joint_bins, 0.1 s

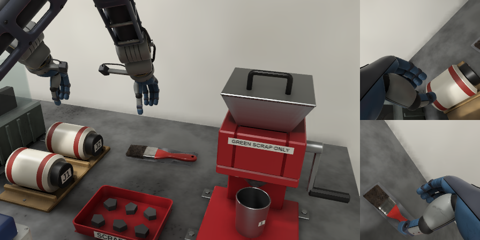R joints 39 42 33 103 -45 12 17, 758 -241 192, -7 -2 -100, 99 10 -7, 58, tips 13 4 104, 17 75 105, 3 75 105, -11 75 102. L joints -31 26 -7 120 -80 18 110, 670 -33 222, 0 0 -100, -98 -18 0, 26, tips 13 -20 104, 18 -58 105, 3 -58 105, -10 -59 102. Torso joints 665. Camera -31 -596 580, 85 27 -45, 30 -95 1

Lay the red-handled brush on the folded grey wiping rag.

done
